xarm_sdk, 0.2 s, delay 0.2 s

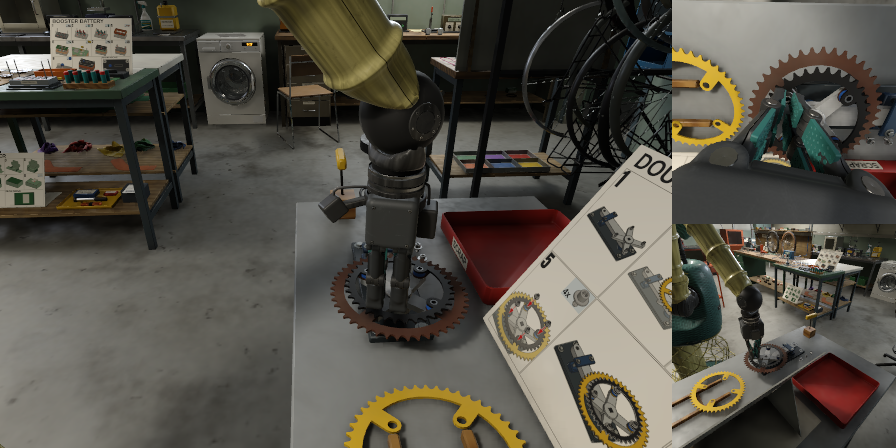R 487 -534 965, -1 -1 -100, 94 35 -1, 9. Base. Camera 75 -714 1312, 74 47 -48, 53 -85 0
arm.set_servo_cartesian([486.8, -534.2, 965.2, -179.3, 0.1, 110.5])
arm.set_gripper_position(66)
base.move(0.0, 0.0, 0.0)

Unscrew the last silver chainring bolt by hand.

arm.set_servo_cartesian([495.3, -525.1, 964.9, -180.2, 0.2, 160.5])
arm.set_gripper_position(47)
